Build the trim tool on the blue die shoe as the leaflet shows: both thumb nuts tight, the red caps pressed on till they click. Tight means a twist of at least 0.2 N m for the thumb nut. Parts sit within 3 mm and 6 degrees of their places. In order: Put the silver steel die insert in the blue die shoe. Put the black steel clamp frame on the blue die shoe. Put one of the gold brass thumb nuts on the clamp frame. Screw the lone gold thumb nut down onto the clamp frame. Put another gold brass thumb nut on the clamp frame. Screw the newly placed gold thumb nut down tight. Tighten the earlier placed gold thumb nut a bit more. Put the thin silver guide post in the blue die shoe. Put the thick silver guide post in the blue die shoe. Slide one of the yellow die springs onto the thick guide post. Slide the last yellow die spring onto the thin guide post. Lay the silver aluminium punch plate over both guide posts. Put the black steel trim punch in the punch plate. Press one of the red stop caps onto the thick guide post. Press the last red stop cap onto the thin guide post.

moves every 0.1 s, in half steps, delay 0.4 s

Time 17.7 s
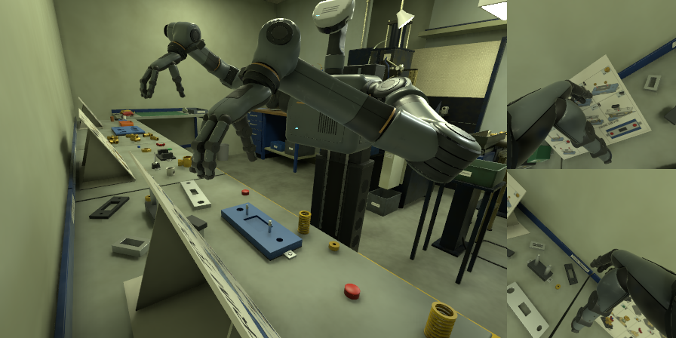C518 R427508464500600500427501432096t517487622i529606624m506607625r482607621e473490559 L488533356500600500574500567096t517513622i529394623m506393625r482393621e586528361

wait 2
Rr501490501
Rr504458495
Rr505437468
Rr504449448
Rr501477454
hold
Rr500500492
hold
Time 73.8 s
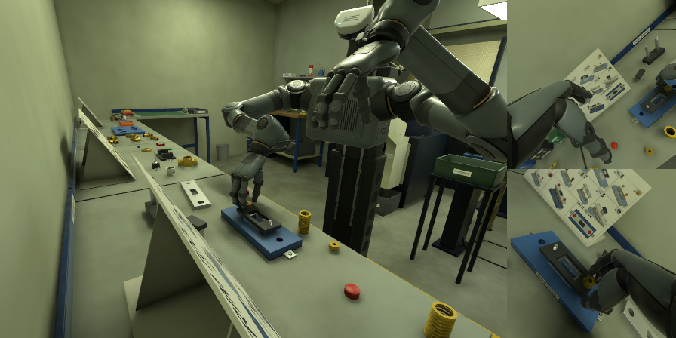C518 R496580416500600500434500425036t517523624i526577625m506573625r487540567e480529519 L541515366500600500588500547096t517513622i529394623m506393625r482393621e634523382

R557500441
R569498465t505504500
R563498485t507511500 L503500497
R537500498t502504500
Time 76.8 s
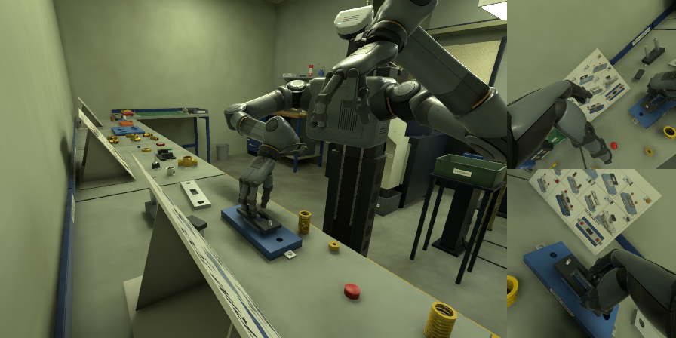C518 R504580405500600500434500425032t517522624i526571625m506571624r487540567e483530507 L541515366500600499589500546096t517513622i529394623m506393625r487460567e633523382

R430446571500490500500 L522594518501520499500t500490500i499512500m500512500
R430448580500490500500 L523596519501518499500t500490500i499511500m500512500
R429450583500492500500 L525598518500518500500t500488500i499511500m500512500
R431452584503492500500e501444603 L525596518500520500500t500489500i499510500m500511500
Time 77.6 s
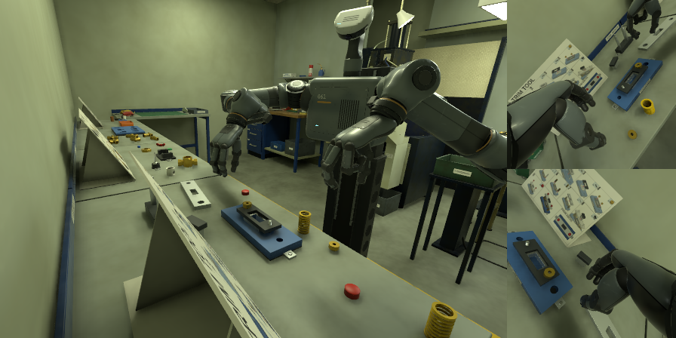C518 R480560430500600499443500418032t517522624i526571625m506571624r487540567e476516537 L550549372500600499597500525053t517489624i527420625m506420625r487460567e651540392

R484490518501498499500 L514556509500512500500t500490498i500505499m500505499
R493496507 L510538505501506499500t499504500i500497500m500497501r500500501
L506522503501504499500
hold
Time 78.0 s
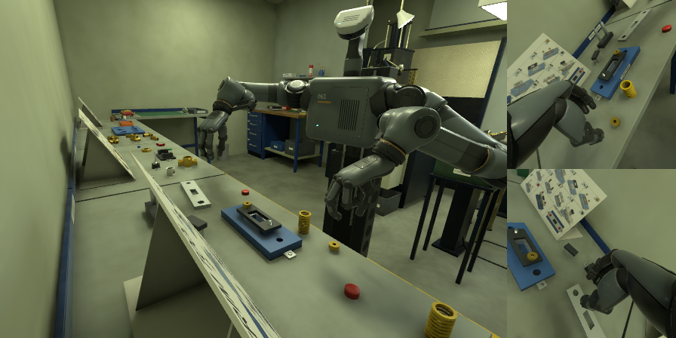C518 R469553443500600500446500416032t517522624i526571625m506571624r487540567e478505554 L555568376500600500599500512036t517479623i526427625m506427624r487460566e660546401

hold
hold
hold
hold
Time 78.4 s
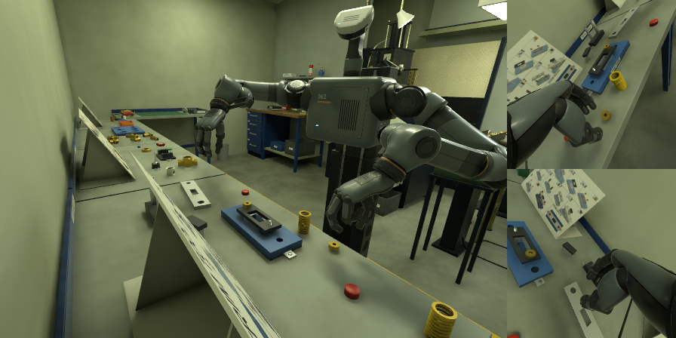C518 R468552445500600500447500415032t517522624i526571625m506571624r487540567e479504557 L556576377500600500600500507037t517480623i526426624m506426624r487460566e663548405

L497506503
L491512505
L484522507
L480532508
L481542509
L486544508
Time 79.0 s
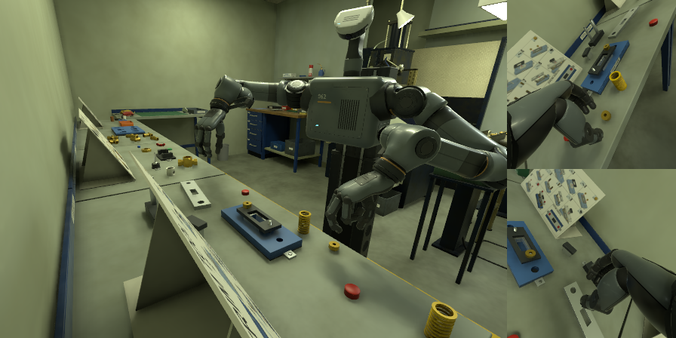C518 R468552445500600500447500415032t517522624i526571625m506571624r487540567e479504557 L556576377500600500600500507040t517482623i526425624m506425625r487460567e662548405

L491538505
L496530501t500497500i500502500m500502500
L500522500t500496500i500501500
L500514500t500498500i500501500
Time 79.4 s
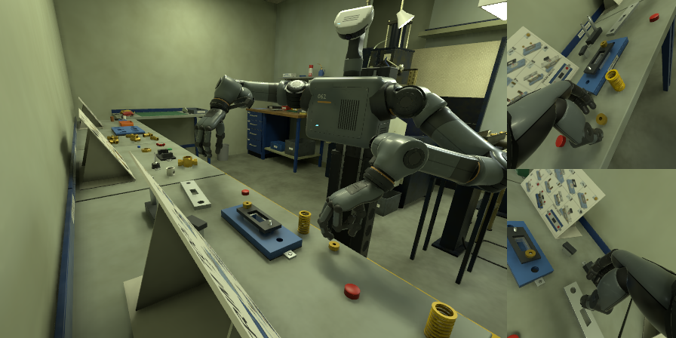C518 R468552445500600500447500415032t517522624i526571625m506571624r487540567e479504557 L553582378500600500600500507040t517482623i526425624m506425625r487460567e660551405

L500506500t500497500i500501500m500502500
Lt501493499i500504500m500504499r500500498
Lt500499500i500501500m500501500r500500501
Lt500496500i500502500m500503500r500500499
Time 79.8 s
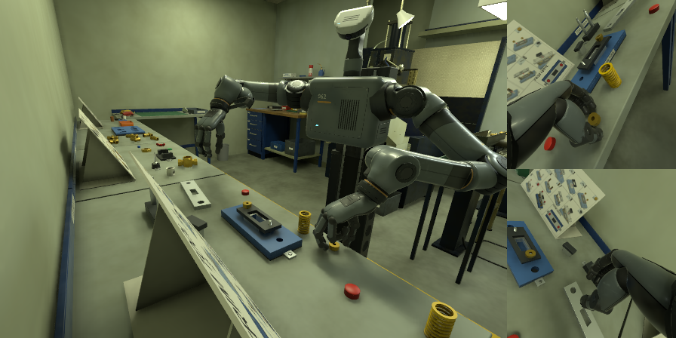C518 R468552445500600500447500415032t517522624i526571625m506571624r487540567e479504557 L551590379500600500600500506037t517480623i526426624m506427625r487460567e659553407

Lt500499501i500503500m500504500r500500501
Lt500493500i499509500m500510500
Lt500499500i500501500m500501500
Lt500494498i500503499m500503499r500500499
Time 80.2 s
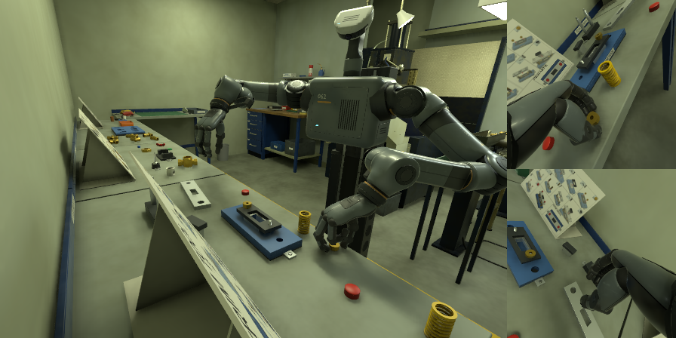C518 R468552445500600500447500415032t517522624i526571625m506571624r487540567e479504557 L551591379500600500600500506030t517475623i526429624m506429624r487460566e659554407

Lt501490497i500504499m500504498r500500497
Lt501488497
Lt501490498i500505499m500505498r500500497
Li500505499m500505498r500500497
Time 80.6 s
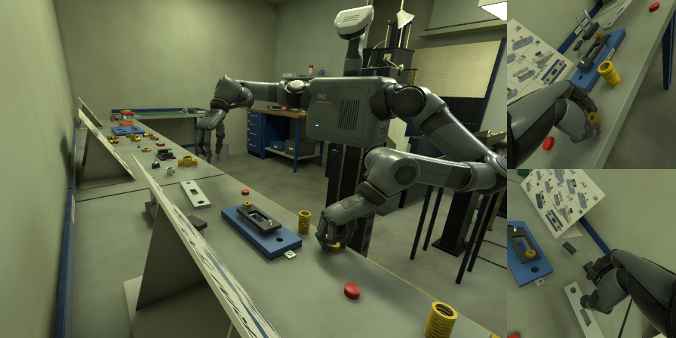C518 R468552445500600500447500415032t517522624i526571625m506571624r487540567e479504557 L551591379500600500600500506022t517472623i525433624m506435625r487460567e659554407

Lt500495499i500504499m500504499r500500497
Lr500500497
Li500503499r500500497
hold
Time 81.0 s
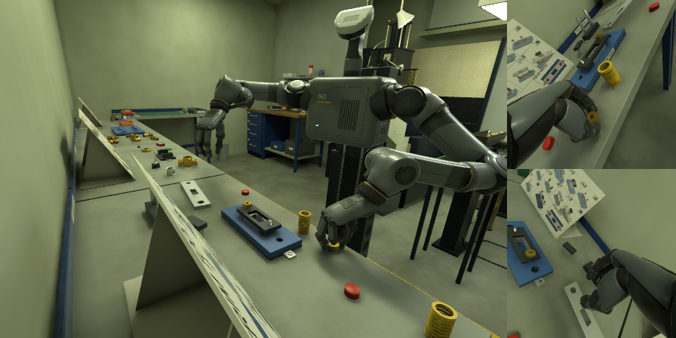C518 R468552445500600500447500415032t517522624i526571625m506571624r487540567e479504557 L551591379500600500600500507018t517469623i525434624m506435624r487460563e659554407

L500492500r500499498
L496484501
L484472504500496500500
L469464507500492500500r500499499
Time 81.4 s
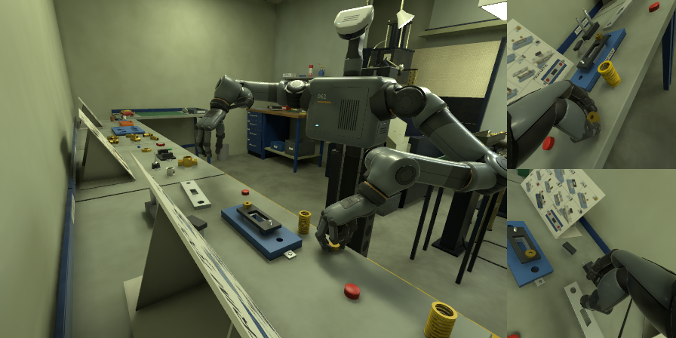C518 R468552445500600500447500415032t517522624i526571625m506571624r487540567e479504557 L551591379500600500600500507019t517470623i525434624m506435624r487460559e659554407

L446460512500490500500
L426458515499486501500
L410460518499482501500
L405464521500482500500
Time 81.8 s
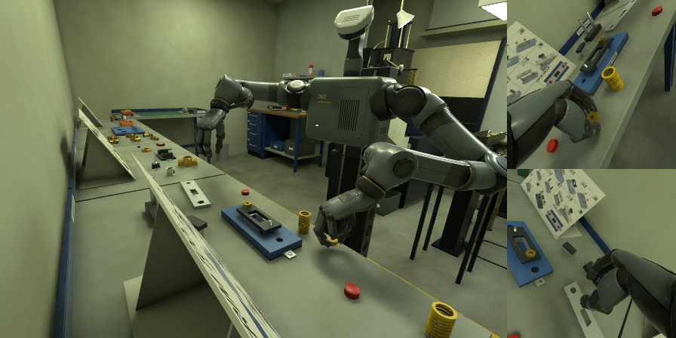C518 R468552445500600500447500415032t517522624i526571625m506571624r487540567e479504557 L549587380500600500600500508019t517470623i525434624m506435624r487459558e658553406

L406470520500482500500t501492498i500504499r500499499
L413480518499482501500t501491498i500505499m500505498
L430490516499486501500t501490498m500506498
L450498511499492501500t501489497i500506499
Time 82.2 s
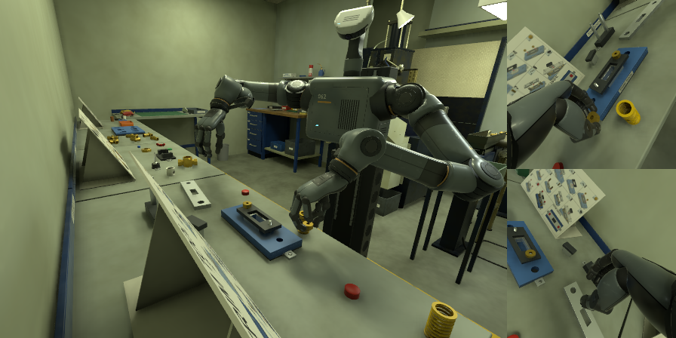C518 R468552445500600500447500415032t517522624i526571625m506571624r487540567e479504557 L532578384500600500598500520019t517470623i525434624m506435624r487458557e644555400

L473504506499496501500
L489506502m500506498
Lt501491498i500505499
Lt501493499i500504499m500504499
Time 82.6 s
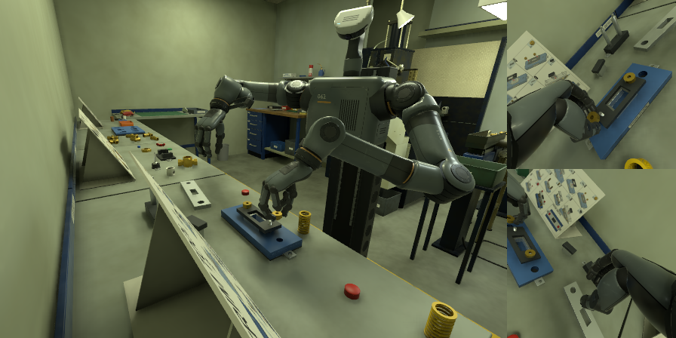C518 R468552445500600500447500415032t517522624i526571625m506571624r487540567e479504557 L514574387501600500595500531018t517469623i525434624m506436624r486457556e624556398

hold
Lt501492498
hold
hold
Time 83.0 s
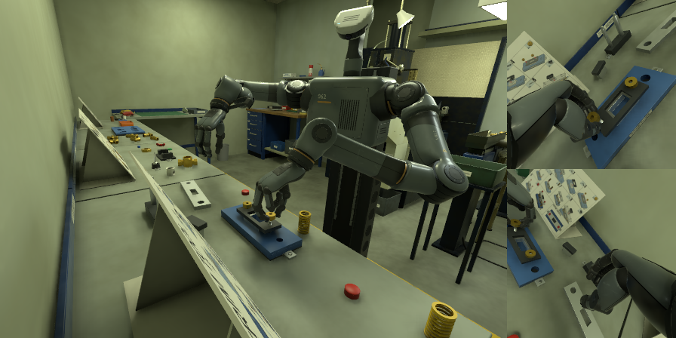C518 R468552445500600500447500415032t517522624i526571625m506571624r487540567e479504557 L512575388500600499595500532018t517470623i525435625m506436624r486457556e620557398

L500502500
L500504503
L498506504
L498508504
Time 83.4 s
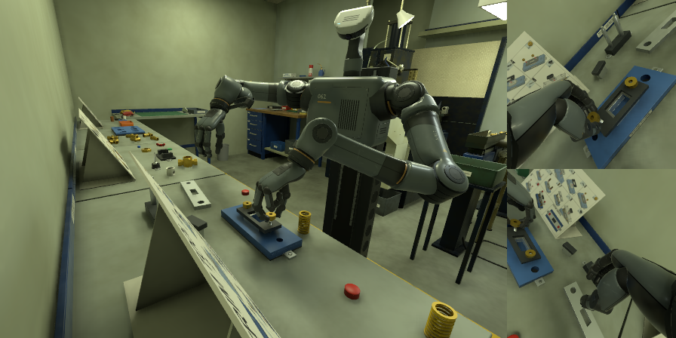C518 R468552445500600500447500415032t517522624i526571625m506571624r487540567e479504557 L512575388500600499595500532018t517470623i525435625m506436625r486457556e620557398

L499510501
L499512501
L500510500
L500510500
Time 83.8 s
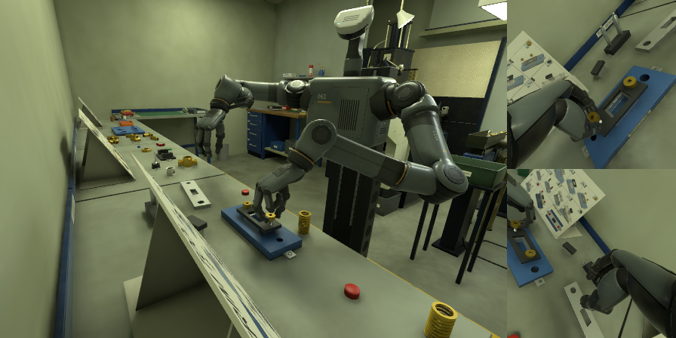C518 R468552445500600500447500415032t517522624i526571625m506571624r487540567e479504557 L512576388500600499595500532018t517470623i525435625m506436625r486457556e620557399

hold
Lt500490497
Lt501489497i500504499m500504498
Lt501487497i500505499m500505498
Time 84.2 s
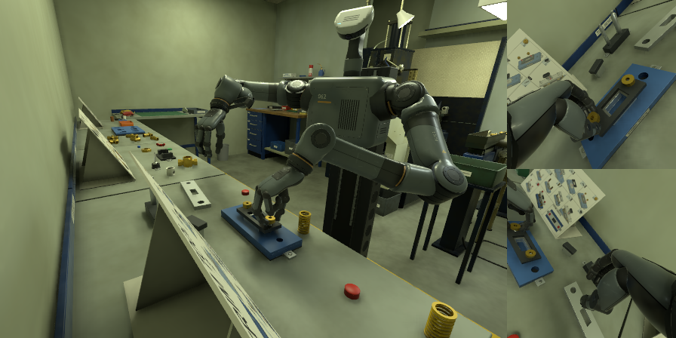C518 R468552445500600500447500415032t517522624i526571625m506571624r487540567e479504557 L511578389500600499595500532018t517470623i525435624m506436624r486457556e621558399

Lt501491498i500504499m500504499
Lt500497499i500501500m500501500
Lt500501500i500499500m500499500
Lt500501500i500498500m500498500
Lt500502500i500498500m500498500
Lt500502500i500497500m500497500
Lt500505500i500495500m500495500r500501502
Li500497500m500495500r500501505
Li500498500r500501505
Lr500501505
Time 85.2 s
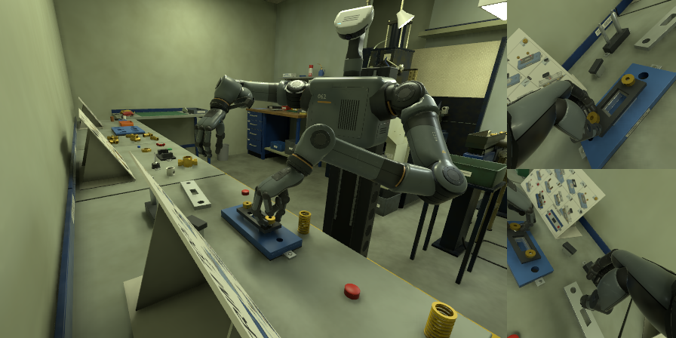C518 R468552445500600500447500415032t517522624i526571625m506571624r487540567e479504557 L511579389500600499595500532022t517473624i525434624m506435624r486457556e621558399

Lr500501505
Lr500501505
hold
hold
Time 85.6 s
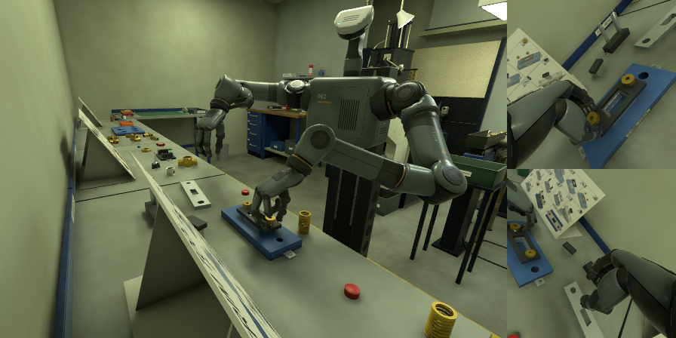C518 R468552445500600500447500415032t517522624i526571625m506571624r487540567e479504557 L511579389500600499595500532031t517477624i526430624m506429624r487458560e621558399

hold
hold
L492496477
L487496454501498499500
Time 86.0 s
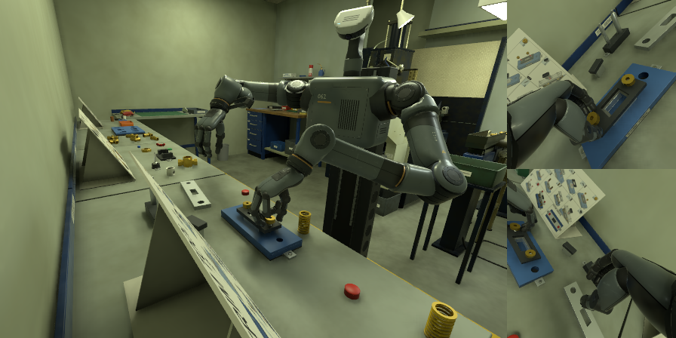C518 R468552445500600500447500415032t517522624i526571625m506571624r487540567e479504557 L511579389500600499595500532032t517477624i526429624m506429624r487459566e621558399

L508496456
L535498473
L538500505
L524498540
L499500566
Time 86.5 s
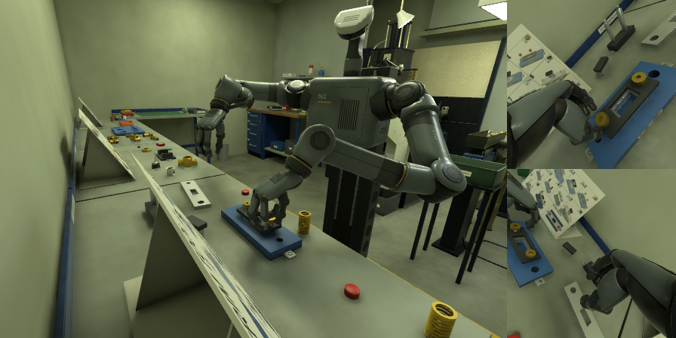C518 R468552445500600500447500415032t517522624i526571625m506571624r487540567e479504557 L510578383501600500595499532032t517478624i526429624m506429624r487459566e619556398

L478502576
L462502574501504499500i499509499
L459500550i499507499
L465498500i500501500m500504499
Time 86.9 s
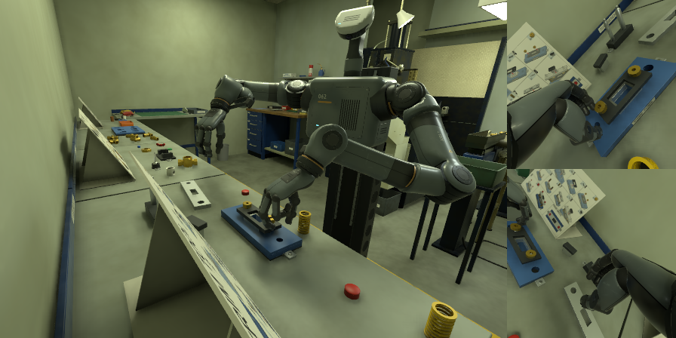C518 R468552444500600500447500415032t517522624i526571625m506571624r487540567e479504557 L517578385500600499594500533035t517478624i526425625m506429624r487459566e625557399

L474500458m500501500
L498500431
L521500423
L540498435
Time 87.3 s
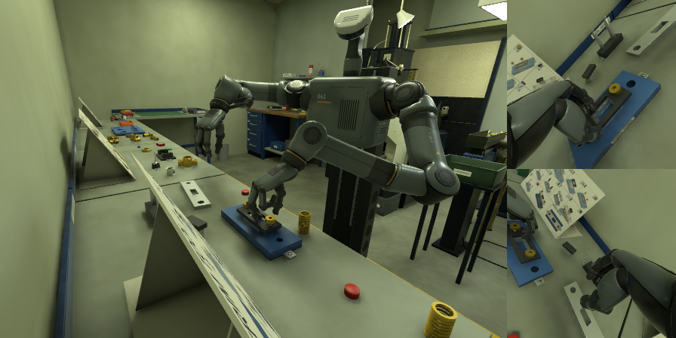C518 R468552445500600500447500415032t517522624i526571625m506571624r487540567e479504557 L508578397501600500595500532032t517478624i526430624m506428624r487459566e618559401

L547500459t494490499
L538502503t499496499
L523500539t500499500
L499500566
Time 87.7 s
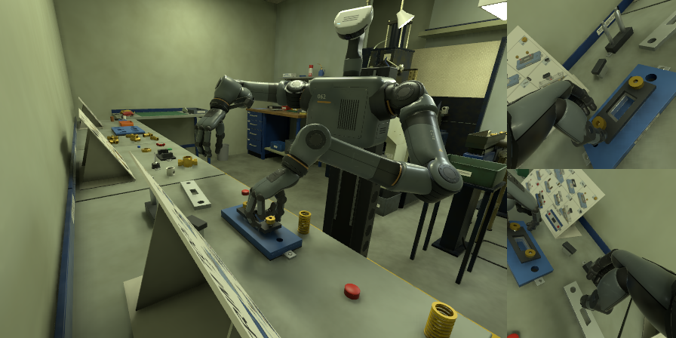C518 R468552445500600500447500415032t517522624i526571625m506571624r487540567e479504557 L508578386501600500595499532040t521486624i526429624m506429625r487459566e617557398

L478500576
L462502574i499509499
R500498506 L459500550i499507499
L465498500i500501500m500504499
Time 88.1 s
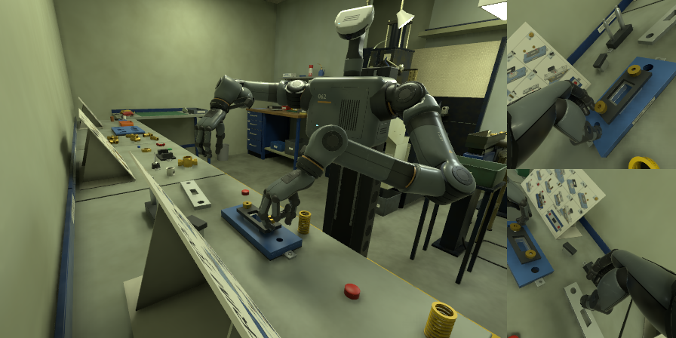C518 R468552444500600500447500415032t517522624i526571625m506571624r487540567e479504557 L517578385500600499594500533033t516477623i526425625m506429625r487459566e625557399

L473500460
R502500493 L498500431
R502500496 L522500424
L542498433
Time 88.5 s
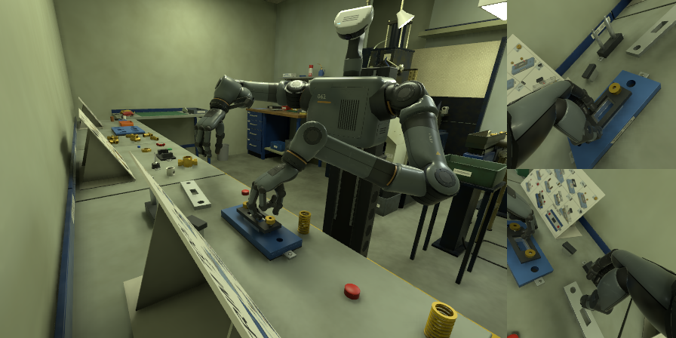C518 R467552445500600500447500415032t517522624i526571625m506571624r487540567e479504557 L509578397501600500595500532032t517477624i526429624m506428625r487459566e618560401

L548500455t494491499
L537504501
L521500540t500499500
L499498566
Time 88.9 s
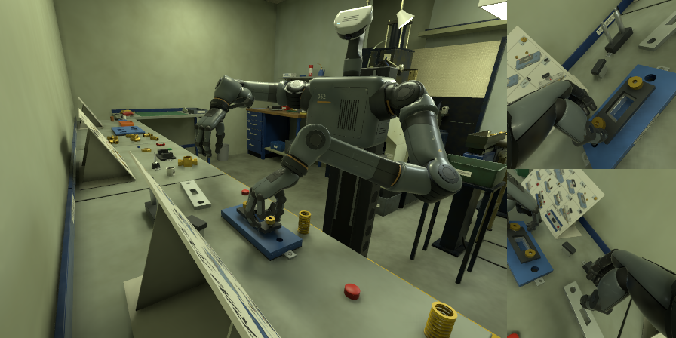C518 R468551445500600500447500415032t517522624i526571625m506571624r487540567e479504557 L509578384501600500595499532038t519483624i526429625m506429624r487459566e617557399

L479500577
R500500503 L464502572i499509499
L459500550i499507499
R501498504 L465498500i500501500
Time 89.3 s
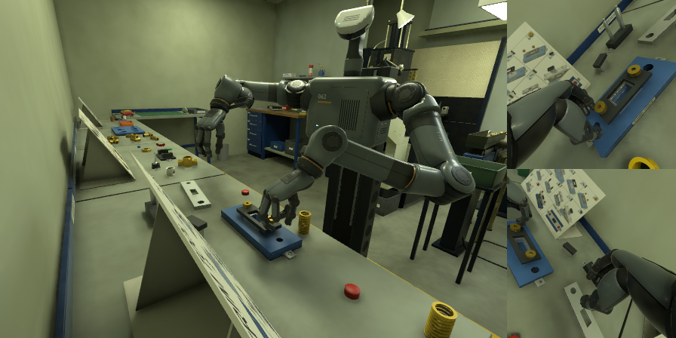C518 R468552444500600500447500415032t517522624i526571625m506571624r487540567e479504557 L516578385500600499594500533034t516477624i526425625m506429624r487459566e625558399

L474500461
R500500494 L498500431
L521500423
L542498433
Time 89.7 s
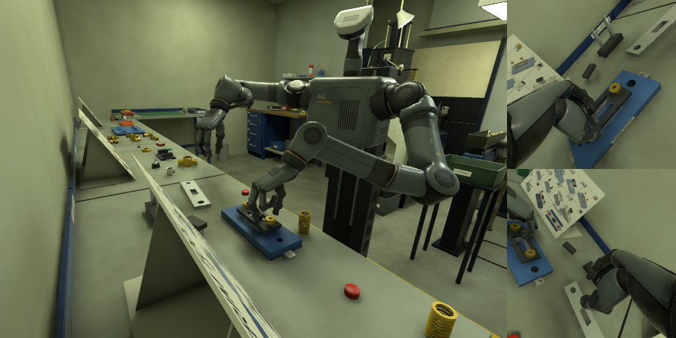C518 R468552445500600500447500415032t517522624i526571625m506571624r487540567e479504557 L508578397500600500595500532032t517477624i526430624m506429624r487459566e618560401

L547500456t494491499
R500502497 L537504501
L521500540t500499500
L499498566
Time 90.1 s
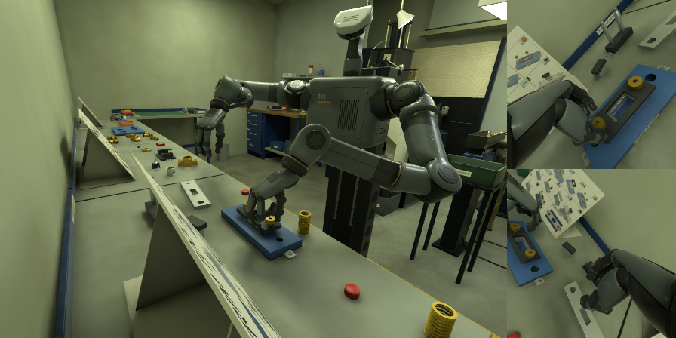C518 R468552445500600500447500415032t517522624i526571625m506571624r487540567e479504557 L508578386501600500595499532040t522486625i526429625m506429624r487459566e617557399

L479500577
R500500503 L464502572i499509499
R500498506 L459500550i499507499
L465498500i500501500
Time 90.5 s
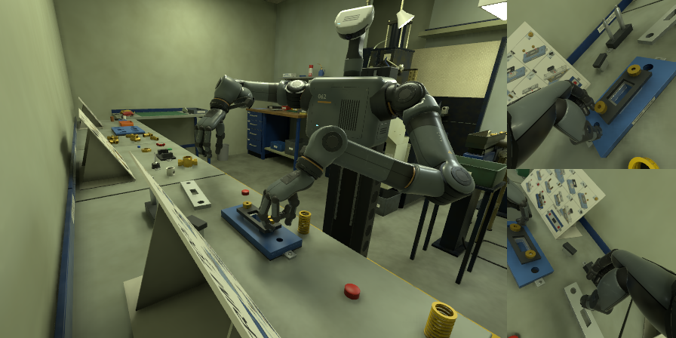C518 R468552444500600500447500415032t517522624i526571625m506571624r487540567e479504557 L516578385500600499594500533034t516477624i526425625m506429624r487459566e625558399

L474500461
R500500494 L498502431
R502500496 L521500423
L542498433t496498499
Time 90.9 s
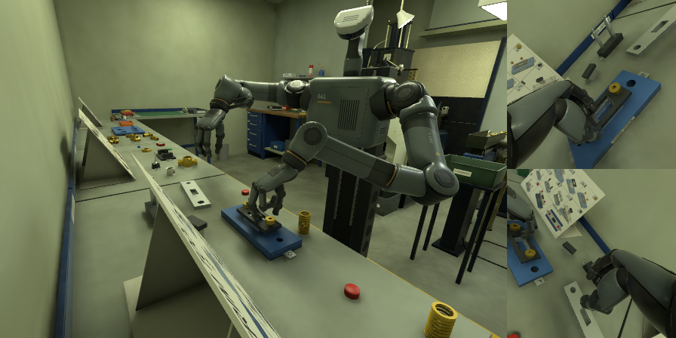C518 R467552445500600500447500415032t517522624i526571625m506571624r487540567e479504557 L508578397500600500595500532032t517477624i526430625m506429624r487459566e618560401

L547500453t494491498
L530502480t498496499
Lt500499500
hold
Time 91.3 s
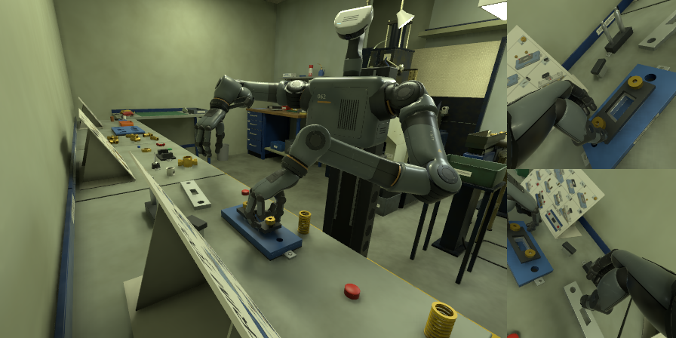C518 R468551445500600500447500415032t517522624i526571625m506571624r487540567e479504557 L509578384501600500595499532038t519483625i526429625m506429624r487459566e617557399

hold
R500500500
hold
R501500499 L501500499
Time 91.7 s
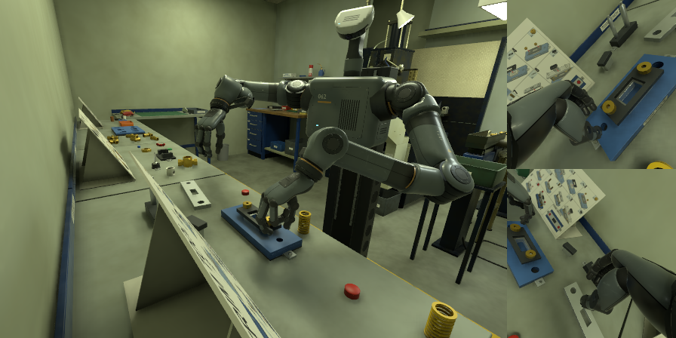C518 R468552444500600500447500415032t517522624i526571625m506571624r487540567e479504557 L515578380500600500595500532031t516477623i526429625m506429624r487459566e623557398

L501500499
hold
hold
hold
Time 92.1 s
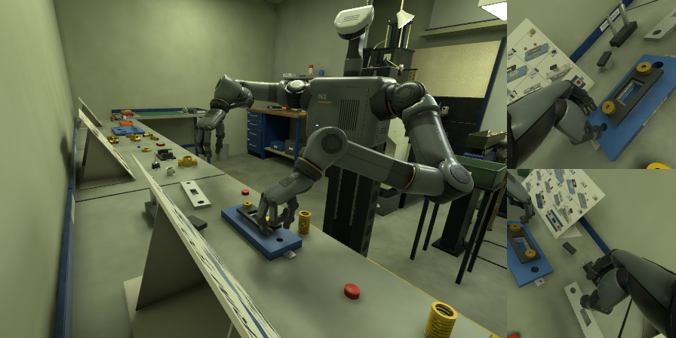C518 R468552445500600500447500415032t517522624i526571625m506571624r487540567e479504557 L515579380500600500595500532031t517477623i526429625m506429624r487459566e623557398

L509500522
L513500546
L499502566
L479500574
L464502572i499509499
